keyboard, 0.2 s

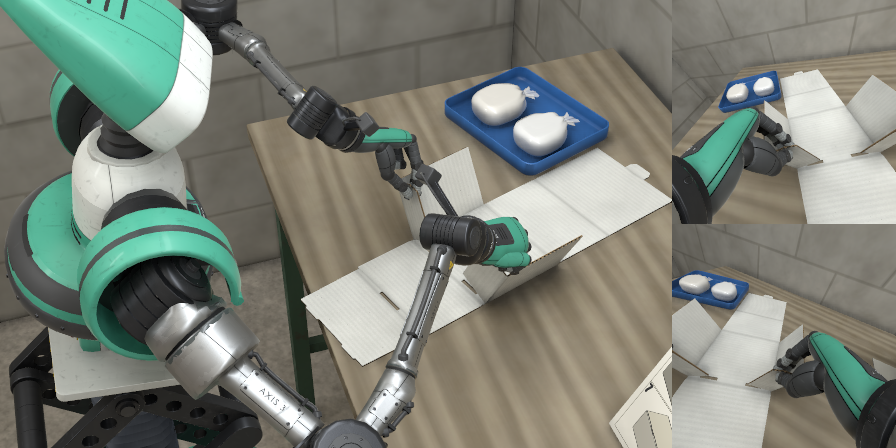R 165 1146 1214, -11 91 40, 92 -5 39, 0, tips 14 41 123, 24 51 126, 6 54 125, -11 43 56, -22 41 51. L 59 1149 1381, 32 91 -27, -73 5 -68, 0, tips 15 -39 123, 23 -49 125, 7 -51 125, -10 -42 56, -22 -42 51. Base. Camera 1253, -4 66 75, 100 5 0

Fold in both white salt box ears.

R> a9 s2 q14 l3 L> a6 r1 s7 i3 e14 l1 middle 0 1 -1
